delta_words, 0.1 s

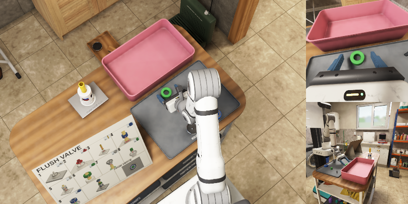R 42 1610 702, -43 58 69, 85 1 53, 85. Base. Camera 1654, -1 93 38, 100 2 0

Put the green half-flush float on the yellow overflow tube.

R left 2 down 4 away 2 tipaway 0 close 7 B500500500
